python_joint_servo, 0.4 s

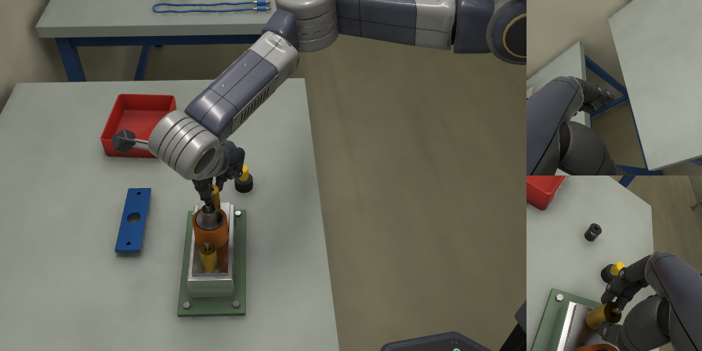R joints 24 82 -96 65 68 -114 153, 524 -246 118, 1 -1 -100, -40 -92 0, 17, tips 13 30 124, 25 61 125, 6 62 125, -10 43 56, -22 42 51. L joints 69 61 -48 123 59 -107 26, 413 303 276, 0 0 -100, -100 0 0, 96, tips 15 12 123, 21 -106 124, 4 -106 125, -13 -107 122, -28 -104 102. Torso joints 612. Base. Camera 540 358 760, -12 -69 -71, -98 18 -1
right.servo_j([0.419, 1.424, -1.675, 1.134, 1.190, -1.996, 2.671])
right.gripper.move(0.017)
right.move_thumb(0.013, 0.030, 0.124)
right.move_index(0.025, 0.061, 0.125)
right.move_middle(0.006, 0.062, 0.125)
right.move_ring(-0.010, 0.043, 0.056)
right.move_little(-0.022, 0.042, 0.051)
left.servo_j([1.207, 1.066, -0.837, 2.144, 1.028, -1.868, 0.446])
left.gripper.move(0.096)
left.move_thumb(0.015, 0.012, 0.123)
left.move_index(0.021, -0.106, 0.124)
left.move_middle(0.004, -0.106, 0.125)
left.move_ring(-0.013, -0.107, 0.122)
left.move_little(-0.028, -0.104, 0.102)
torso.move(0.612)
base.move(0.000, 0.000, 0.000)

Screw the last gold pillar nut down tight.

right.servo_j([0.571, 1.586, -1.897, 1.528, 1.087, -1.649, 2.262])
right.gripper.move(0.026)
right.move_thumb(0.013, 0.024, 0.124)
right.move_index(0.025, 0.065, 0.125)
right.move_middle(0.006, 0.067, 0.125)
right.move_ring(-0.011, 0.043, 0.056)
left.servo_j([1.207, 1.068, -0.834, 2.146, 1.032, -1.870, 0.448])
